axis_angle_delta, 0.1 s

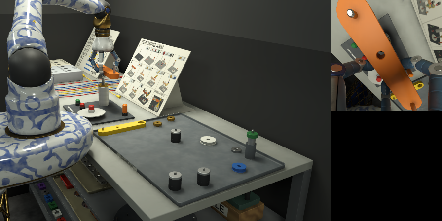R 410 409 167, 0 0 -100, 51 -86 0, 48, tips 0 -31 138, 33 18 140, -25 12 138. Base. Camera -82 -987 499, 47 82 -32, 87 -49 3

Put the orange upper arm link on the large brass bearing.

position: -0.1 -0.1 -0.4; rotation: -0.04 -0.69 0.72 0.7; gripper: 3.3; thumb: 0.0 0.5 -0.2; index: -1.4 -0.8 -0.5; middle: 0.8 0.0 -0.2
base: 0.0 0.0 0.0
